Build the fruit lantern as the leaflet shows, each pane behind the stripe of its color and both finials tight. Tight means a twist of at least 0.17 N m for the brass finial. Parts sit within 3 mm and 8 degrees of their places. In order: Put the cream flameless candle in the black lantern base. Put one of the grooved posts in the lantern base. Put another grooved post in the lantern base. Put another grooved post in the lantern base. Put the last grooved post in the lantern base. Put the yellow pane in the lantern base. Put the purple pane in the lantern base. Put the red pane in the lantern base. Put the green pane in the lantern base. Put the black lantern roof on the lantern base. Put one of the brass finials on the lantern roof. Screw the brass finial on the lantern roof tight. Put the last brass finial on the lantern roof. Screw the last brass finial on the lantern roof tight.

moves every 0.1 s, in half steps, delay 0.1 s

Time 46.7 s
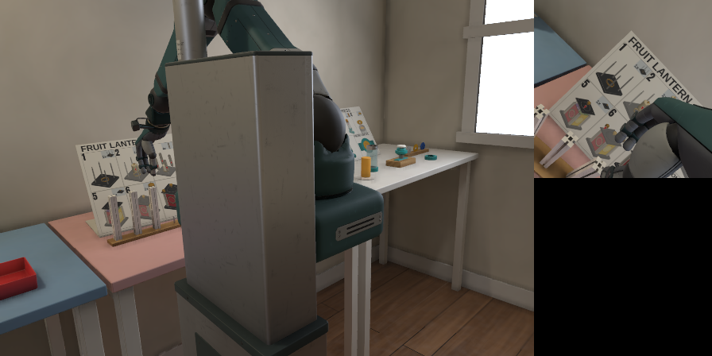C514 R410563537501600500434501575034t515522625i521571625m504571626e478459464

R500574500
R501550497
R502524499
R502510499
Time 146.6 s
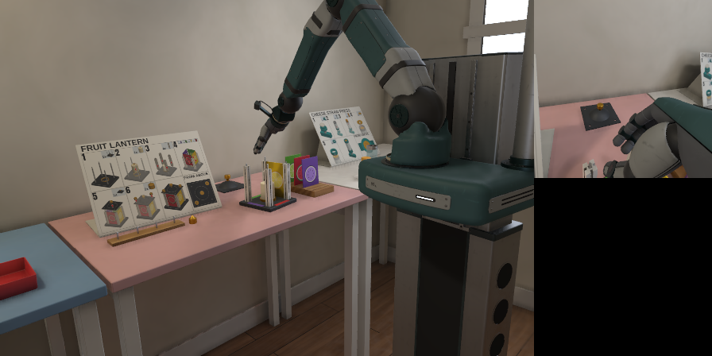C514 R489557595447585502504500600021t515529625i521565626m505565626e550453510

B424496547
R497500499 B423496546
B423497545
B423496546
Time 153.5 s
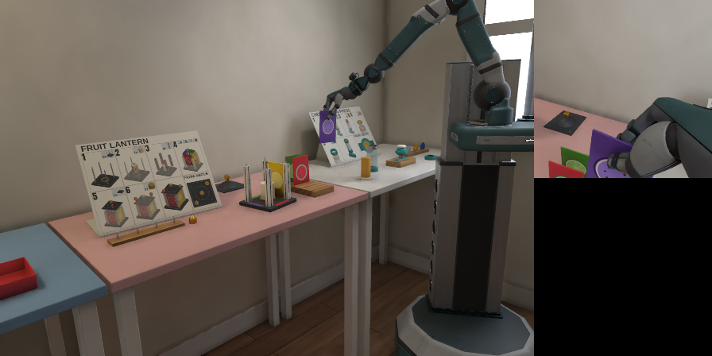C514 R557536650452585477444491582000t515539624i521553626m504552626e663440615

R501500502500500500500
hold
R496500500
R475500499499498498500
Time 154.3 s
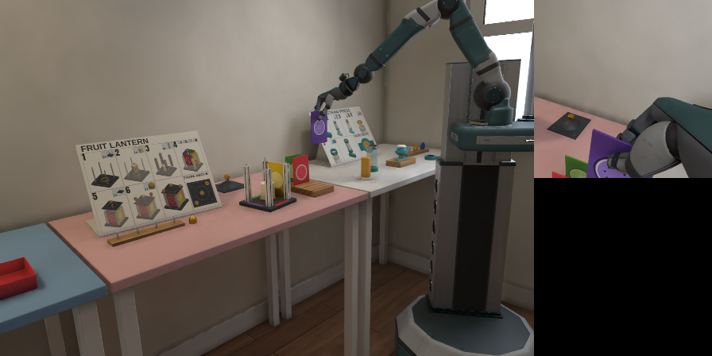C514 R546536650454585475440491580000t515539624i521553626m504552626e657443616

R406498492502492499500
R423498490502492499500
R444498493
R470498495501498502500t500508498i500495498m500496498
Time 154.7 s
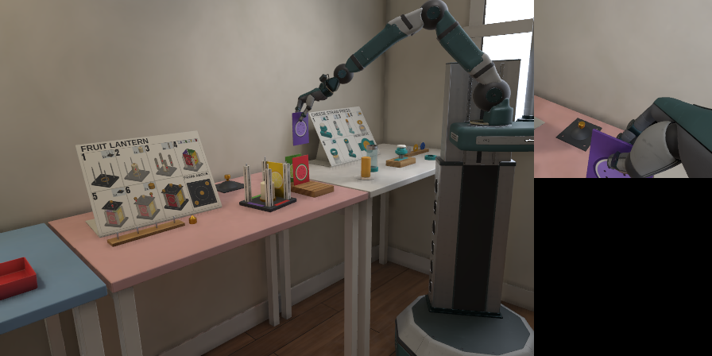C514 R527537648457586473435491576000t515539624i521553626m504552626e643451619

hold
hold
hold
B500500505
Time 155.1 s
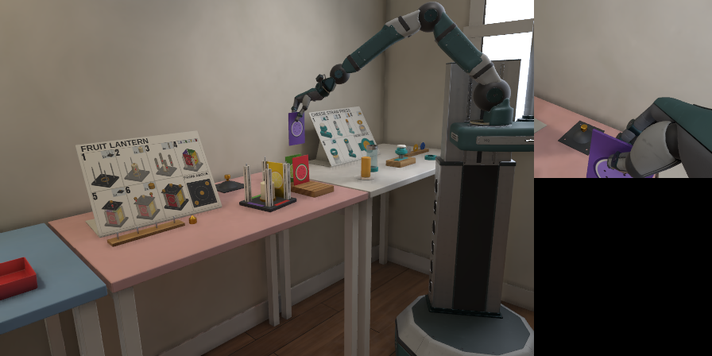C514 R526536648457586473435491575000t515539625i521553626m504552626e642452619

B500500518
R501500497 B500500537
B500500552
B500500560
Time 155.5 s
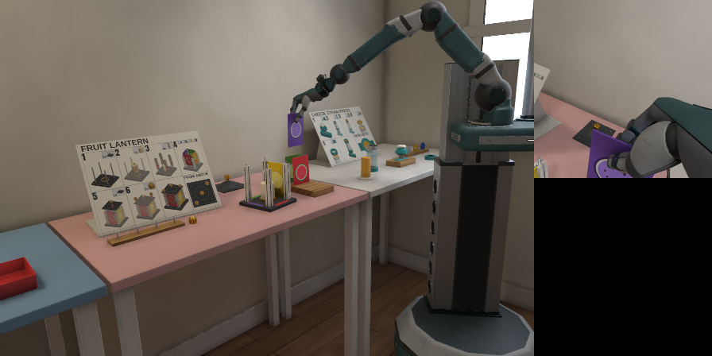C514 R524536635459586470430491570000t515539625i521553626m504552626e642452616

R500500500 B500500560
B500500553
B500500539
B500500521
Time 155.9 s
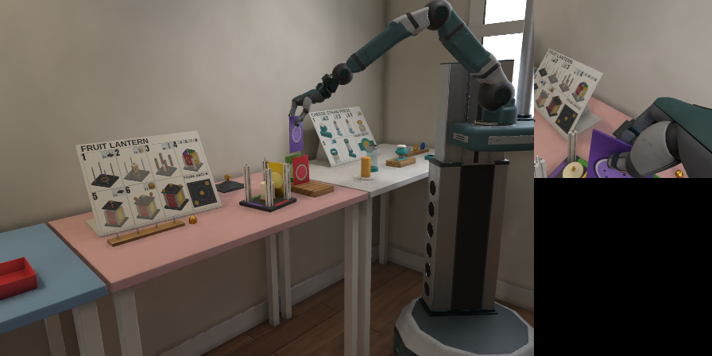C514 R523536605465586463418491557000t515539625i521553626m504552626e643452606

R501498502 B501500505
R499498503 B504500496
R500500500 B508500493
B512500491
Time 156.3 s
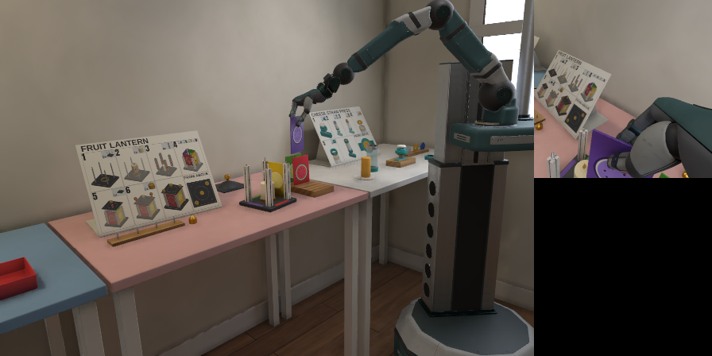C514 R523536604465586463418491557000t515539625i521553626m504552626e643452605

B516500488
B519500486
B523500484
B527500481
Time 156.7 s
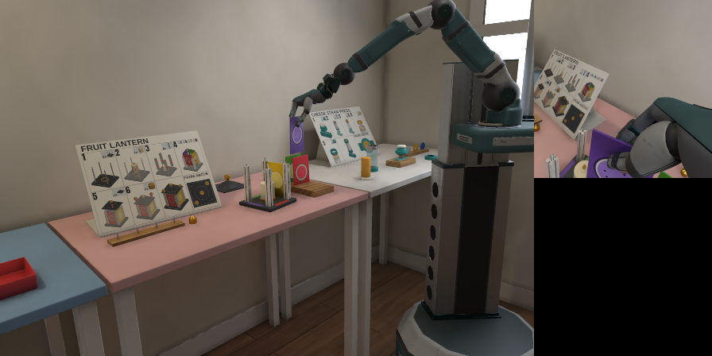C514 R523536603464586465420491560000t515539625i521553626m504552626e643452600

B530499478
R500500500 B534499475
B537499475
B540499473
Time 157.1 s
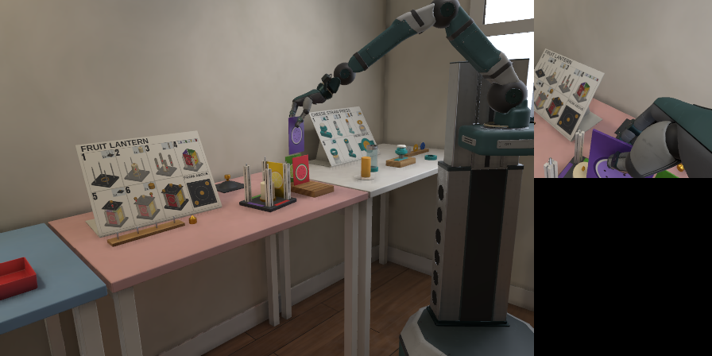C514 R522536601461586467425491565000t515539625i521553626m504552626e642452591

B543499469
B547499466
R500500500 B550498464
B553498462
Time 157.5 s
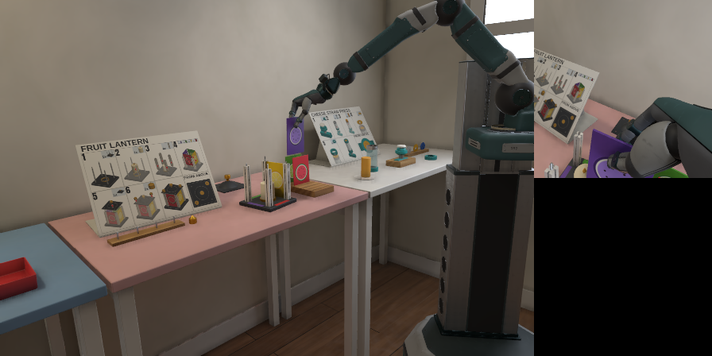C514 R521536598458586471431491572000t515539625i521553626m504552626e639452577

B555498461
B558498460
B561498457
R500498500 B563497455
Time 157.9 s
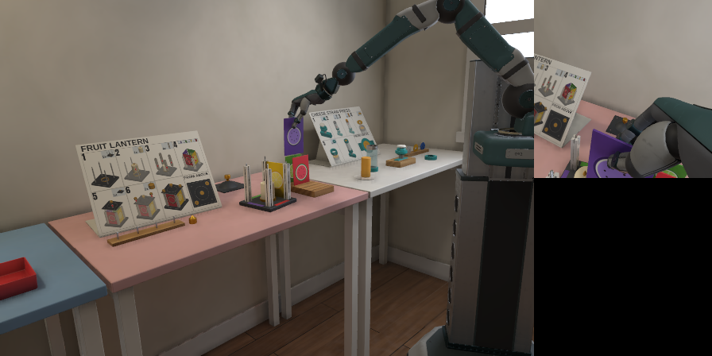C514 R519536595455586477441491580000t515539625i521553626m504552626e632452556

B565497453
B567497453
B569497452
B570497450
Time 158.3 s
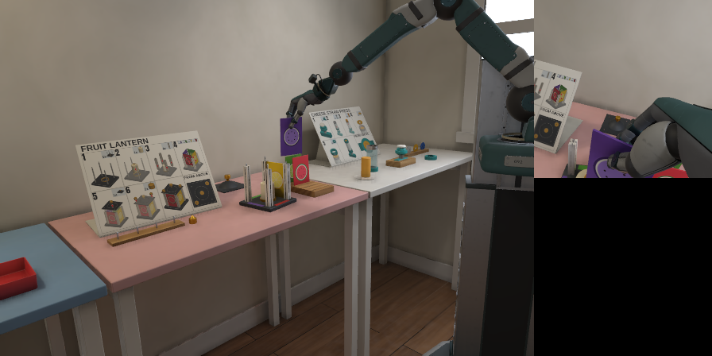C514 R517536592452586483452491587000t515539625i521553626m504552626e626452542

B572496449
B573496448
B575496448
B575496448
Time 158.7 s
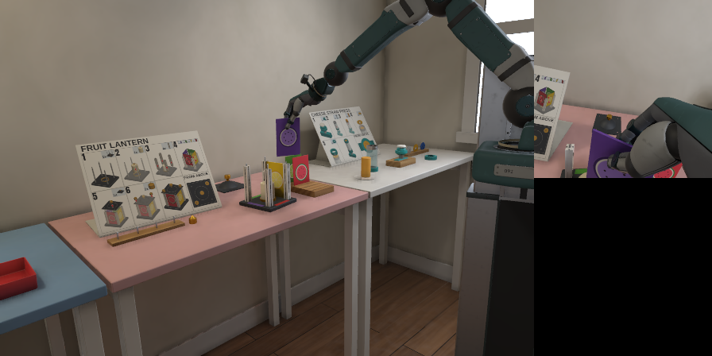C514 R514536589450586490466491594000t515539625i521553626m504552626e614452523

B576496447
R501502502 B577496446
B577496446
B577496445
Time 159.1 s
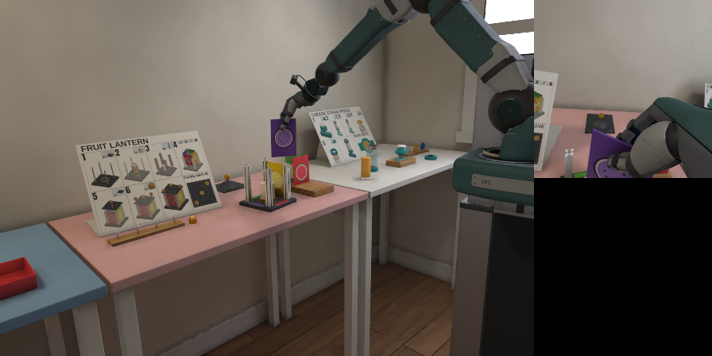C514 R510536586449586499482491598000t515539625i521553626m504552626e598452505

B577496446
B578496445
B577496446
B576496446
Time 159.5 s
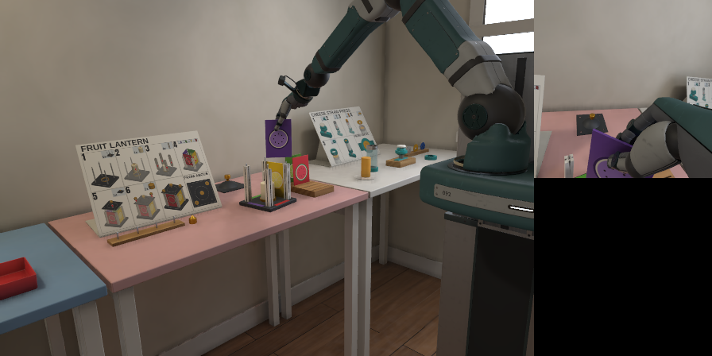C514 R505536584450586507498491600000t515539625i521553626m504552626e578452489

B575496447
B575496447
B574496448
B572496449
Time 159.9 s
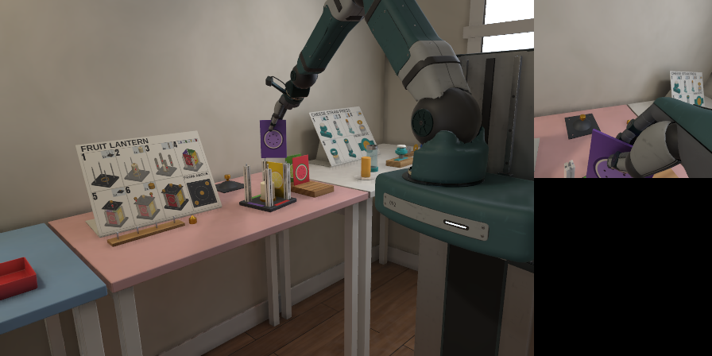C514 R501536583452586515514491599000t515539625i521553626m504552626e557452477

B571496451
B569496452
B567496454
B566497456
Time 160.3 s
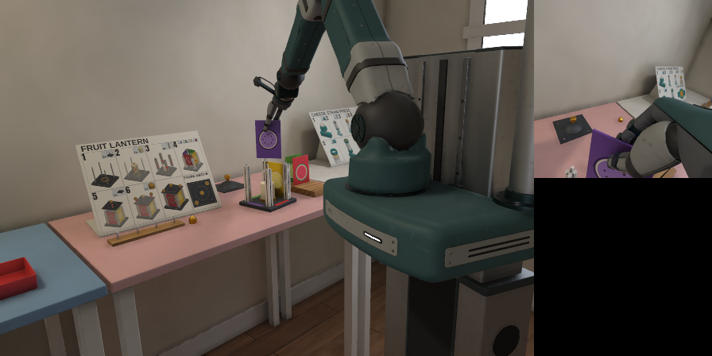C514 R497536583455586522529491595000t515539625i521553626m504552626e536452469

B564497458
B561497458
B558497460
B556498464
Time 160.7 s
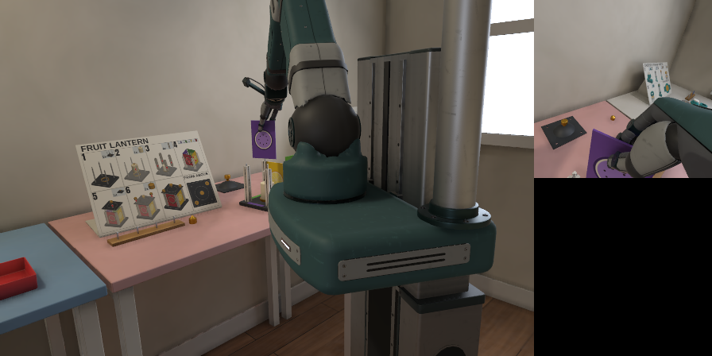C514 R493536583459586529543491590000t515539625i521553626m504552626e512452465

B553498466
B550498467
B548498468
R500500500 B545499472
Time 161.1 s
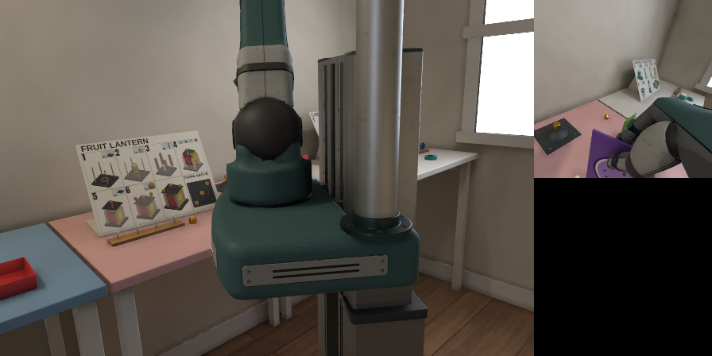C514 R490536583462586533552491585000t515539625i521553626m504552626e499452464

B541499474
B538499476
R503498501 B534499478
B531499481
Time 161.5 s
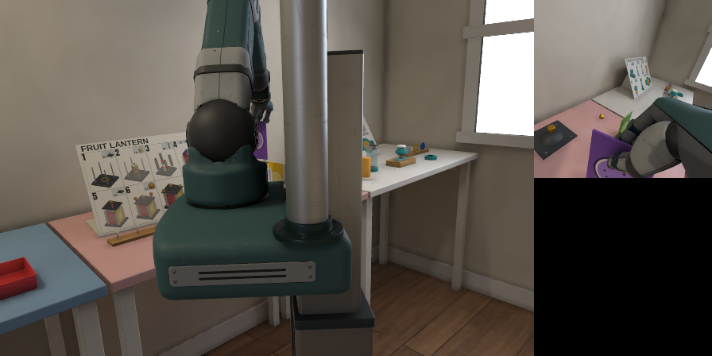C514 R487536584465586536560491580000t515539625i521553626m504552626e483452464

B528499483
R500500500 B524500486
B520500489
B517500490
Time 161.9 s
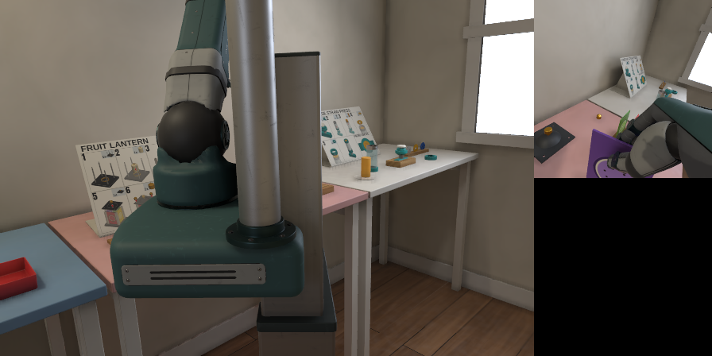C514 R484536585467586538563491577000t515539625i521553626m504552626e475452465

B513500491
B509500494
B505500495
hold
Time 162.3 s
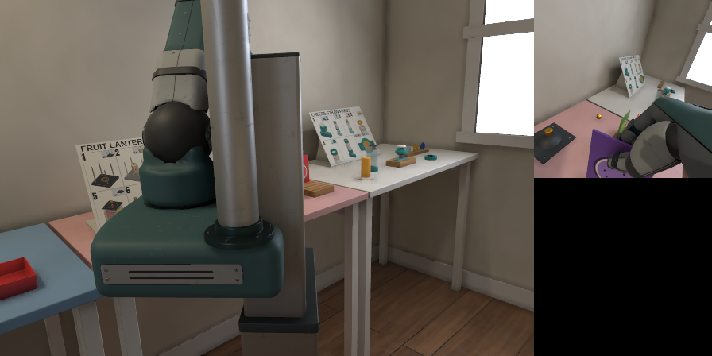C514 R483536585467586539565491576000t515539625i521553626m504552626e472452465

hold
R514522509496500497500 B500500500
R524542519494500497500
R517538516
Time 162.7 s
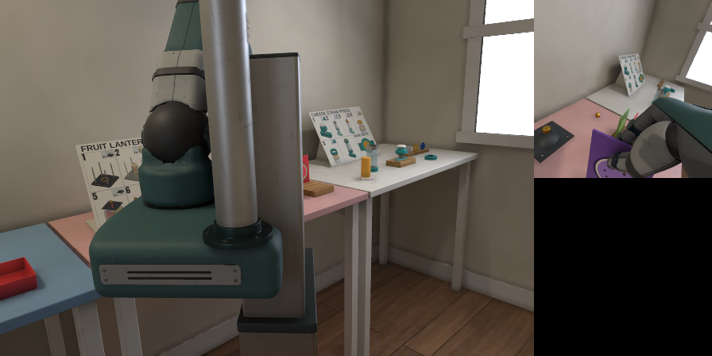C514 R485541587468588536564492576000t515539625i521553626m504552626e473455469

R507520505
R501506497
R499502498
hold
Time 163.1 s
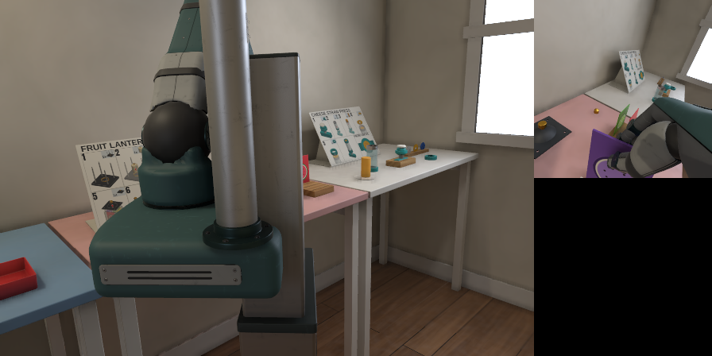C514 R486544587468588536565492576000t515539625i521553626m504552626e473456470

R500502500
hold
hold
R501500502497498499500
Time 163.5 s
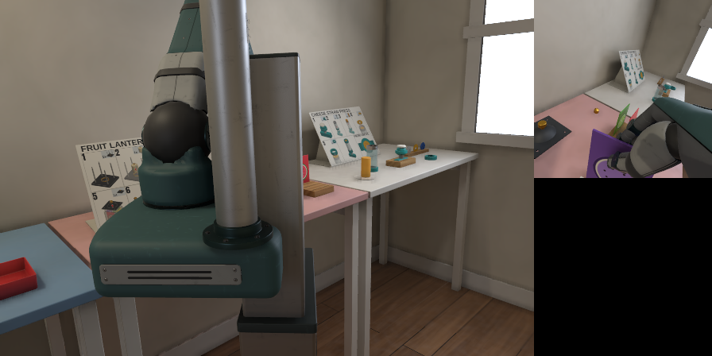C514 R486544587468588536565492576000t515539625i521553626m504552626e473456470

hold
R500502500
R499504498
R499506498
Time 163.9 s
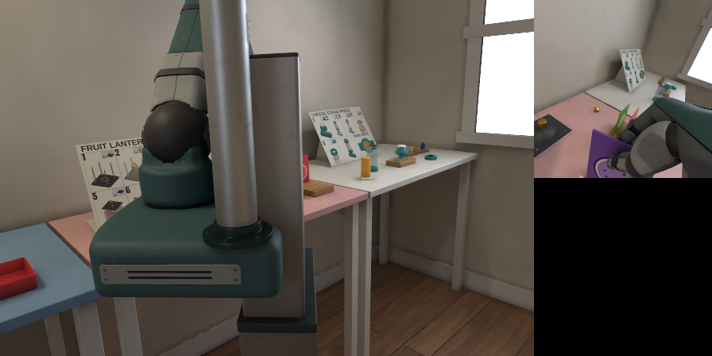C514 R486544587469588535564493576000t515539625i521553626m504552626e473457471

R500508500
R500508500
R500508500
hold
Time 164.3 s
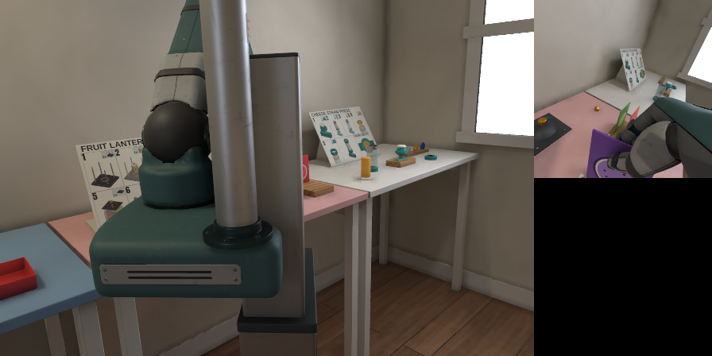C514 R486546587469588535564493576000t515539625i521553626m504552626e473457471

R500502500
hold
hold
R500506500
R502514499
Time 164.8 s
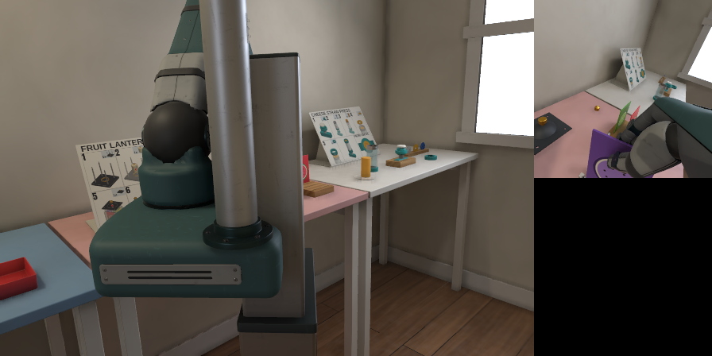C514 R486547587469588535564493576000t515539625i521553626m504552626e473458472

R501526497
R501536497
R502548499500500500500
R502554499
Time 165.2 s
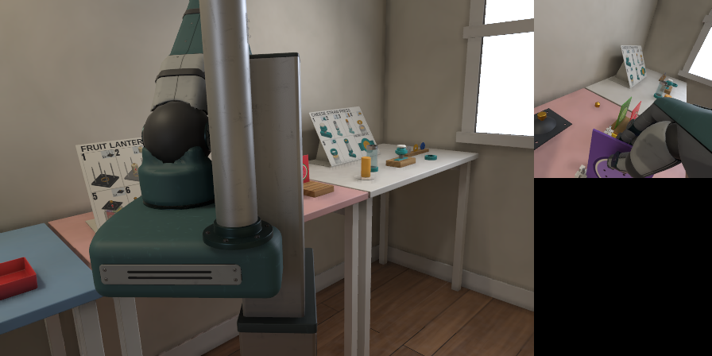C514 R486555587469588535564493576000t515539625i521553626m504552626e474461475

R502558499
R502560499
R502564499
R502562499
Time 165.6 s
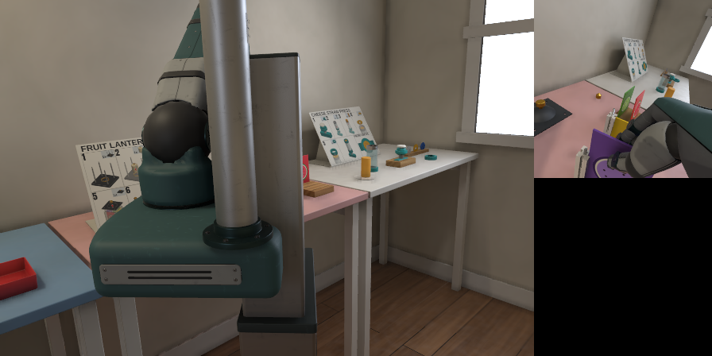C514 R487566587469588535564493576000t515539625i521553626m504552626e475465478

R502550499
R502536499
R501522497
R500514500t500509497i500496499
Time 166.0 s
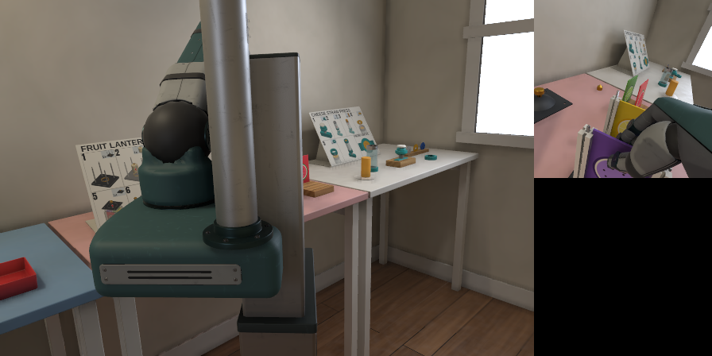C514 R487576587469588535564493576000t515539625i521552626m504552626e476471483

R500508500
R500504500
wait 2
Rt500504499i500497499m500498499
Rt500499500i500499500m500499500
Rt500498500i500502500m500502500
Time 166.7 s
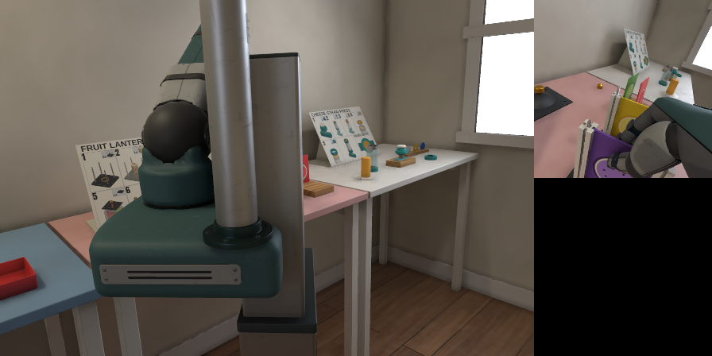C514 R487577587469588535564493576000t515538625i522553626m503552626e476472484

Rt500496500i500507501m500504500
Rt500491499i500512500m500507498
Rt500491499i500512499m500512499
Rt500494500i500506499m500509500
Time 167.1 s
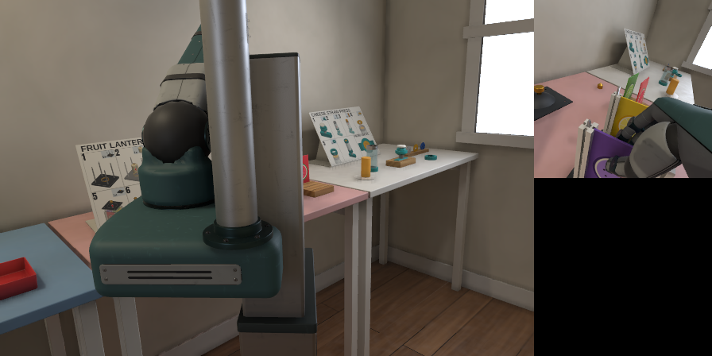C514 R487577587469588535564493576016t515530624i522563626m503560624e476472484

Rt500498500
hold
Rm501500500
R499488498
R499464498
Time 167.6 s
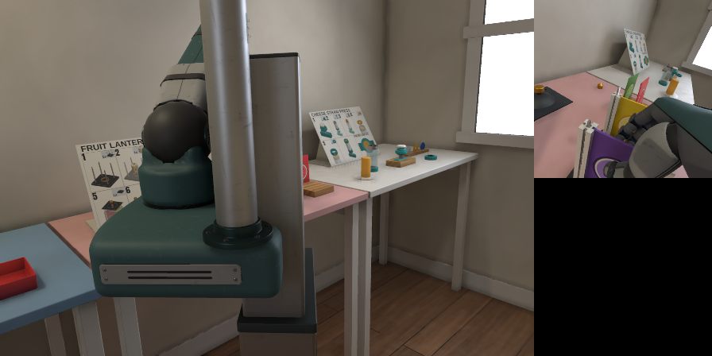C514 R487577587469588535564493576022t515528624i522565626m504565625e476472484

R499436498
R501414497
R500418496497496495500
R500436491491486487500
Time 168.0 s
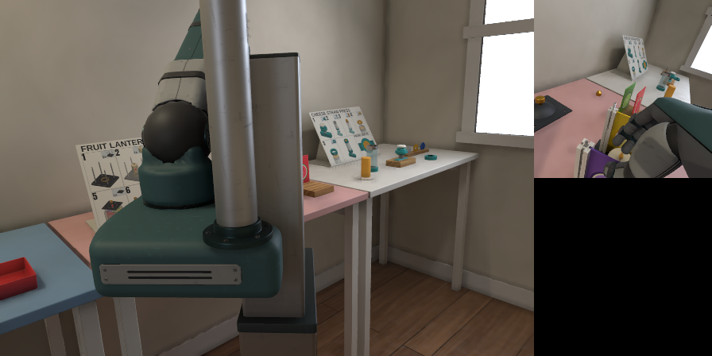C514 R487563587469588535564492576022t515528624i522565626m504565625e475463477

R501462488488480481500
R502484486487478480500
R502496486487478480500
R502498486487476480500
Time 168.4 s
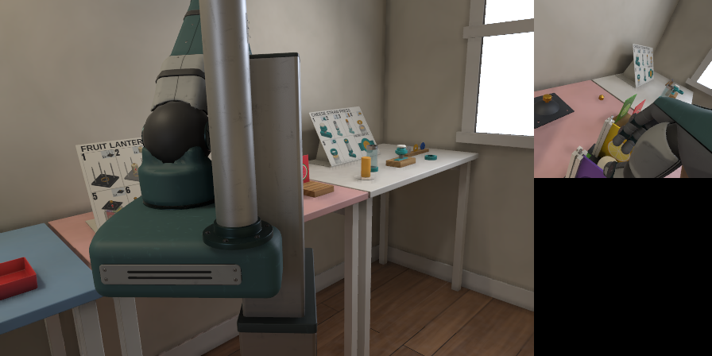C514 R487556584476594525553491584022t515528624i522565626m504565625e474460474

R502500486487476480500
R501500484487476480500
R501500484488476481500
R501500484488476481500
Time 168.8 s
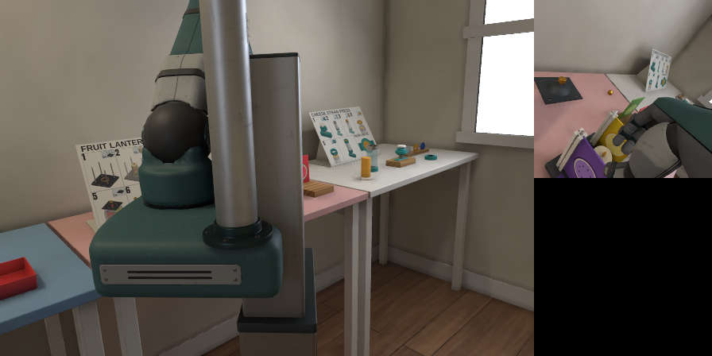C514 R488556580488598513536492593022t515528624i522565626m504565625e474459473

R501502484488474481500
R501502484488474481500
R500500487489478483500
R500500491492482488500
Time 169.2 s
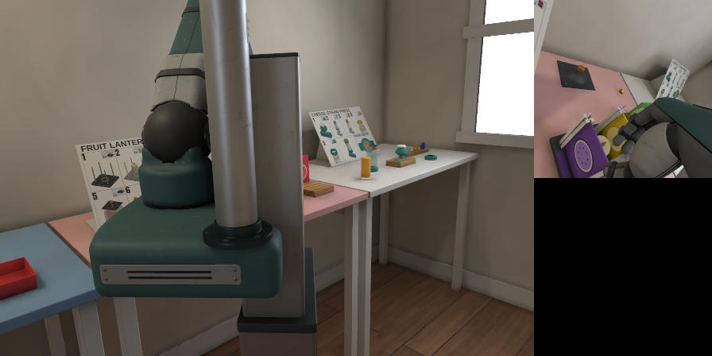C514 R489557576502600502516497599022t515528624i522565626m504565625e473458472

R501500493494488492500
hold
hold
hold
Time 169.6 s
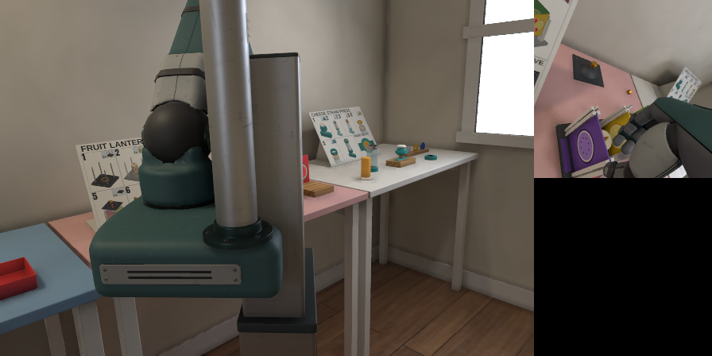C514 R489557575507600499508501600022t515528624i522565626m504565625e473458472

B500500503
B500500513
B500500528
R498500501 B500500543
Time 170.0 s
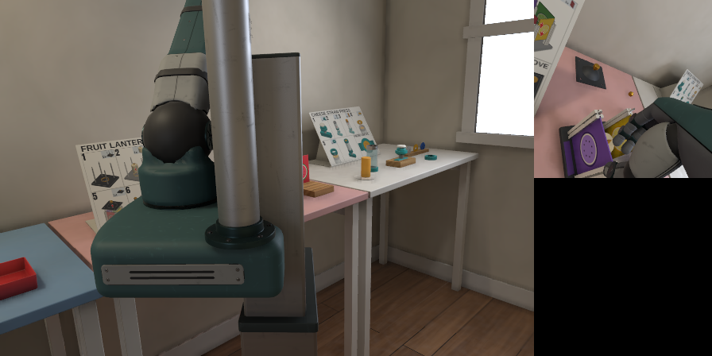C514 R483557575507600499505501600022t515528624i522565626m504565625e471458472

R496500500 B500500555
B500500564
B500500570
B500500574
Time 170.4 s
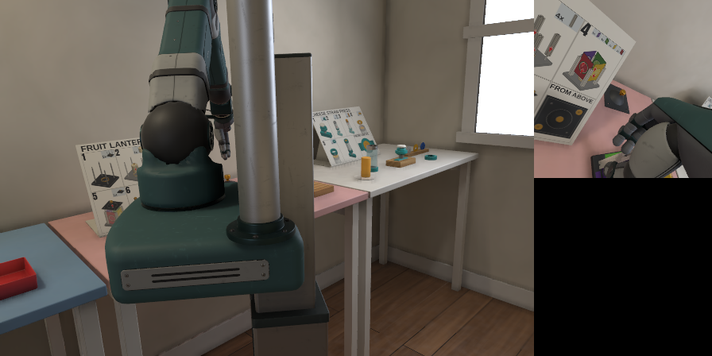C514 R457557574507600500489501599022t515528624i522565626m504565625e463458471

B500500574
B500500570
B500500564
B500500555
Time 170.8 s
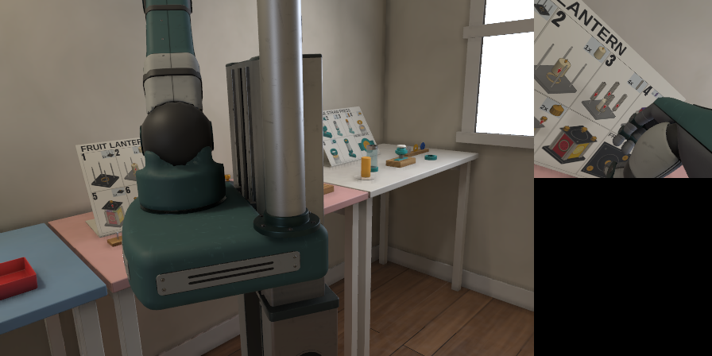C514 R424557566507600502468501595022t515528624i522565626m504565625e451458466

B500500543
R500500500 B500500529
B500500514
R503500501 B498500504
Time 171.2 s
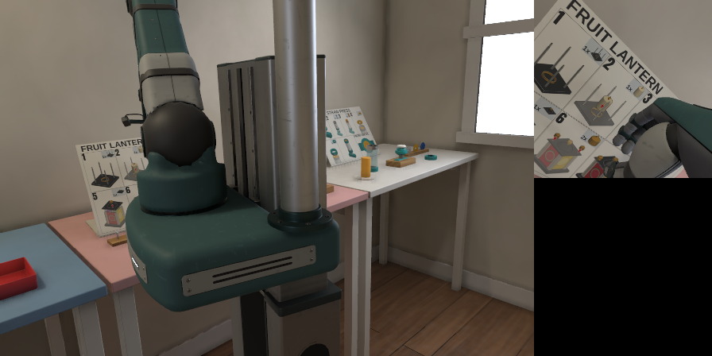C514 R407557559507600503457501590022t515528624i522565626m504565625e444458462

B494500501
B488500502
B481500503
B475500505
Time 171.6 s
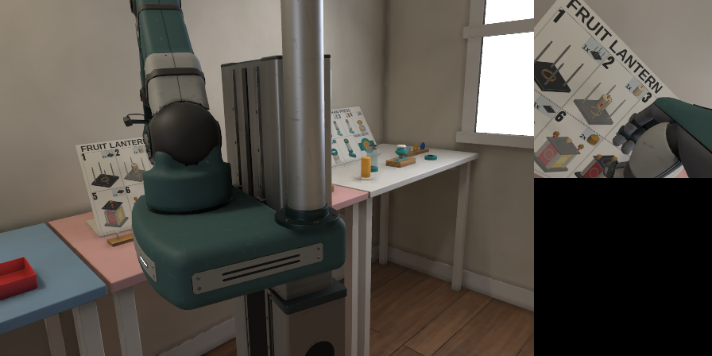C514 R409557560507600503457501590022t515528624i522565626m504565625e446458463

B469500506
B463500507
B458500509
B453499511
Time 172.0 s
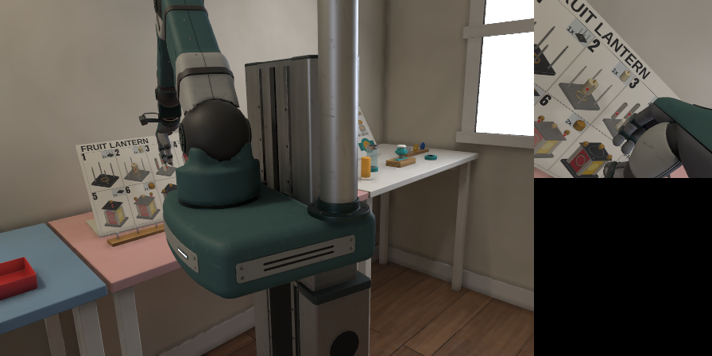C514 R419557564507600503455501589022t515528624i522565626m504565625e457458468

B449499512
B444499510
B440500511
B436499513
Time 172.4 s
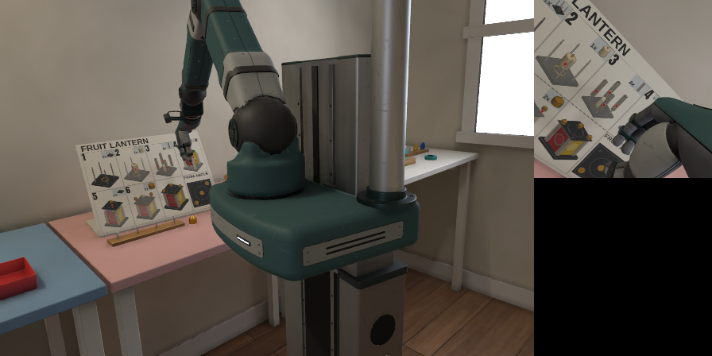C514 R434557572507600503452501588022t515528624i522565626m504565625e474458477

B434499515
B431499515
B429499514
B427499515
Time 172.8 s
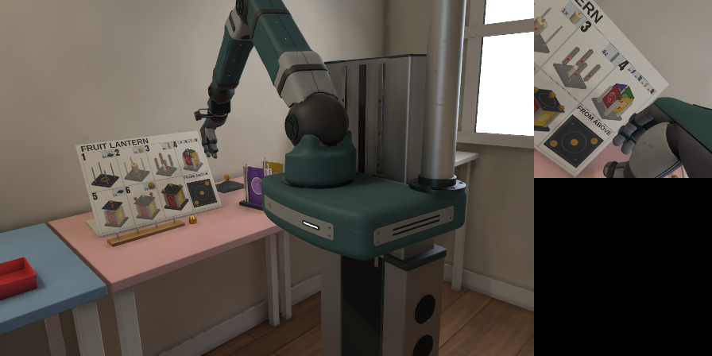C514 R453557583506600503448501586022t515528624i522565626m504565625e497458489

B426499515
B425499516
B425499516
B425499516
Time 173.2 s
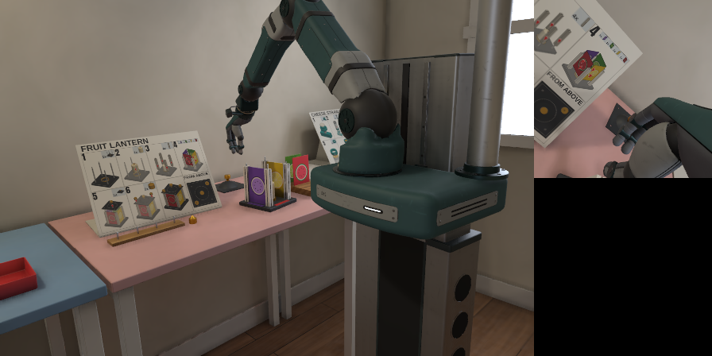C514 R473557596506600504444501583022t515528624i522565626m504565625e522458504

B426499516
B428499516
B430499515
B432499514
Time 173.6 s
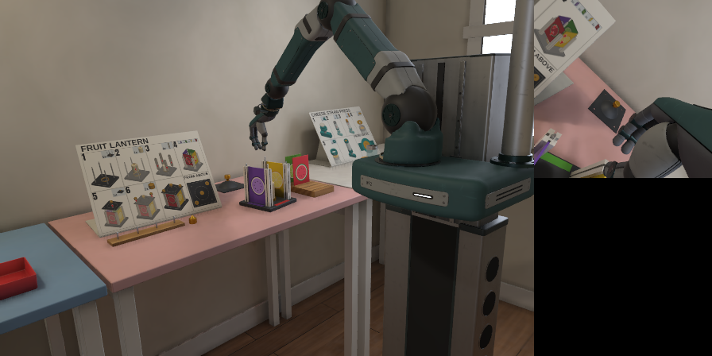C514 R493557610506600504440501580022t515528624i522565626m504565625e546458520

B435499513
B439499513
B443499512
B447499511
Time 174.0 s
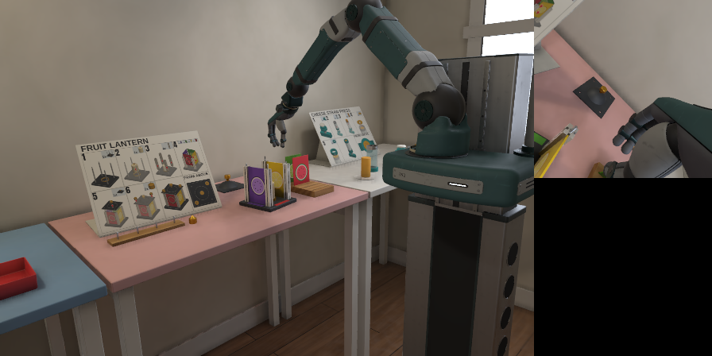C514 R511557624506600504437501578022t515528624i522565626m504565625e570458539

B451499510
B455499509
B461500507
B467500505
